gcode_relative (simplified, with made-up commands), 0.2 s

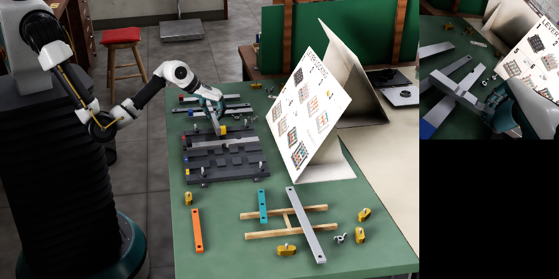R 507 -348 46, 7 -2 -100, 95 -30 7, 10, tips 15 33 124, 20 58 126, 5 59 125, -12 58 122, -27 54 109. Base. Camera -228 -1739 877, 39 77 -51, 87 -48 -5

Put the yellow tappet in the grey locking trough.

G91 G1 X-4.7 Y0.9 Z-0.1 A-2.5 B-7.1 C0.4 S0.0
